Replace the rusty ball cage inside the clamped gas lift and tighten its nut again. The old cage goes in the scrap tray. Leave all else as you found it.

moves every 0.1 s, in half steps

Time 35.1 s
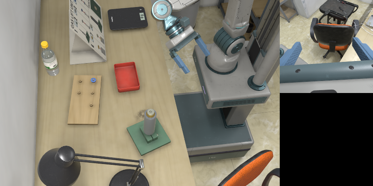C556 R559727438560552439429498429110e603678508

hold
R493508496511504499500
R480518490528508496500
R462528482548518494500
R445538474566528496500
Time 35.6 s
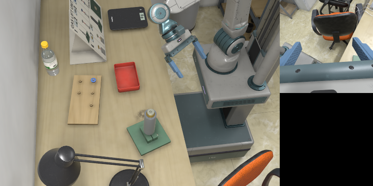C556 R553732435556564448423517438110e599679505

R434542469577536501500
R424544463579544508460
R420546462574550517460
R418552461567554525460
R420562460555552532464
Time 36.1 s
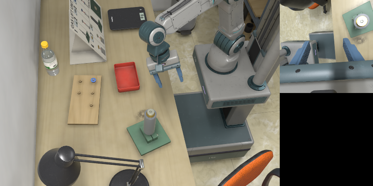C556 R533745425532593483405531495055e585683491

R425570459542548534500
R434574462530544532500
R443574467521538532500
R455562475514530528500
R470544482509520519500
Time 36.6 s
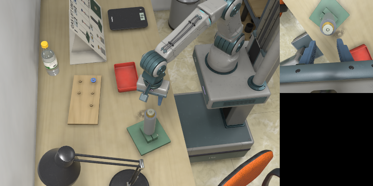C556 R518763416503600499406503533044e580689477

R484524491503512511500
R493510496
hold
hold
R502520501500496500500
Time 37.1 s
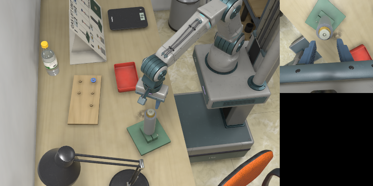C556 R517765415500600500407500536044e580690475

R504540499500494500500
R503554497500492500500
R504554495500492500500
R503544497
R502528501
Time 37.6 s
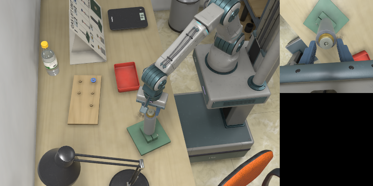C556 R517778414500600500405500531044e578692473

R501514503
R500504500
hold
R500498500500500500460
R499500502500500500460
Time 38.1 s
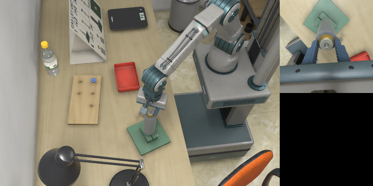C556 R517779415500600500405500531028e578692473

R500500500500500500465
R500500500
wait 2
R500500500500454500500
R500500500501408498500
R500500500501388498500
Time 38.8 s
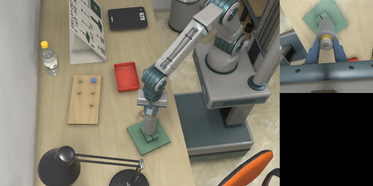C556 R517779415500600500400500499028e577692474

R500500500501388498500
R500500500501388498500
R500500500503388499500
R500500500503388499500
R500500500503388497500
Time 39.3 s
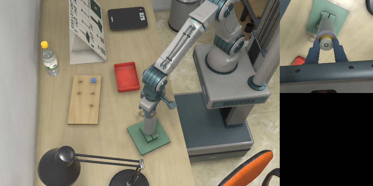C556 R517779415499600500449499414028e573692478

R500500500503388497500
R500500500503388497500
R500500500503386499500
R500500500503386499500
R500498500503388499500
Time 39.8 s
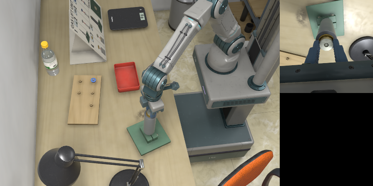C556 R517778415500600499548500412028e569692481

R500498500503388499500
R500498500503388499500
R500498500503388499500
R500498500501388498500
R500498500501388498500
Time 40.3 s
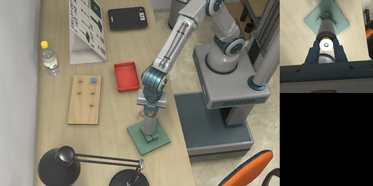C556 R517778415500600500600500495028e564694485

R500498500501388498500
R500498500501388498500
R500498500501386498500
R500498500501386498500
R501498498503388499500
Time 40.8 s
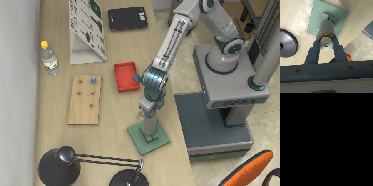C556 R517778415499600499555501583028e559696489

R501498498503388497500
R499498497503388497500
R499498497503388499500e465520518
R499498497501388498500
R499498497501396498500
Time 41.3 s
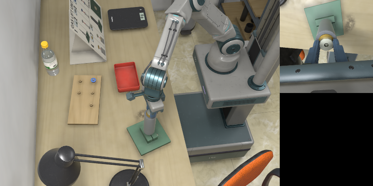C556 R517778415500600500458500591028e551700494

R499498497500434500500
R499498497500474500500
hold
hold
R499498497499502502515
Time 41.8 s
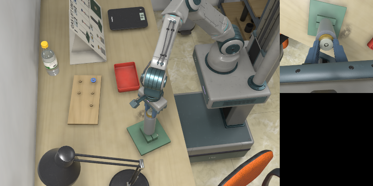C556 R517778415500600500432500574028e549702495

R499498497499502502510
R501500498
hold
hold
hold
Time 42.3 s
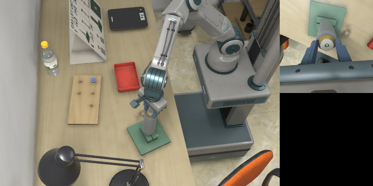C556 R517778415499600500433500574038e549702495

R500500500500508500500
R500500500500546500500
R502500501498586499500
R502500501497608501500
R499500502499612502500
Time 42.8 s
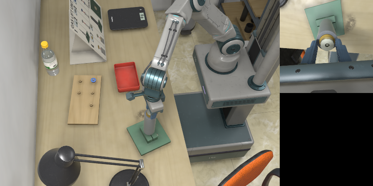C556 R518778415500600500479500598038e553699493

R499498502499612502500
R500498500499612502500
R500500500497612501500
R500500500497612501500
R499500502499612502500
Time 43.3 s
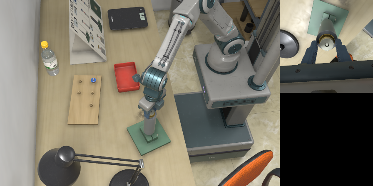C556 R517778414500600500573500568038e560695488

R499498502500612500500
R500500500499612502500
R500500500499612502500
R502500501499612502500
R500500500497612501500
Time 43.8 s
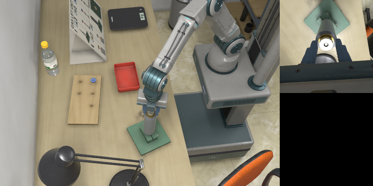C556 R517778415500600500596500473038e566693484

R499500502497612501500
R499498502500612500500
R500498500500612500500
R500500500499612502500
R501500503499612502500
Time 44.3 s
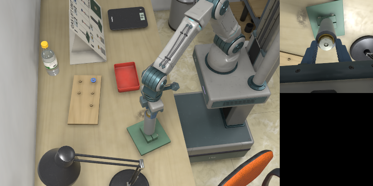C556 R517778415500600500526500404038e571692480

R501500503499612502500
R500500500499612502500
R500500500499612502500
R500500500497612501500
R500500500497612501500
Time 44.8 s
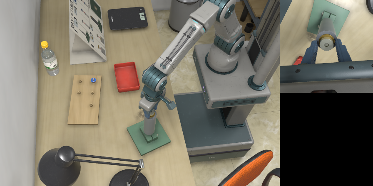C556 R518778415500600500431500427038e575692476

R500500500499612502500
R500500500499612502500
R500500500499612502500
R499500502500606500500
R500500500500568500500
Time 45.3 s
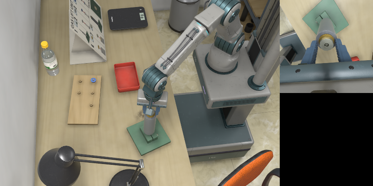C556 R517778415500600500402500520038e579692472

hold
hold
R500500500500500500462
hold
hold
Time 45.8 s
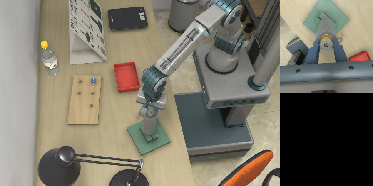C556 R517778415500600500405500531028e579692472

hold
R500500500500492500500
R500500500500454500500
R500500500500412500500
R500500500501392498500
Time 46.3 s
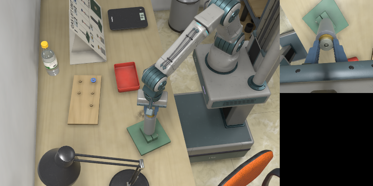C556 R517778415500600500400500499028e578692473

R500500500501388498500
R499500502501388498500
R499498502501388498500
R499498502503388499500e479504519
R499498502503386497500
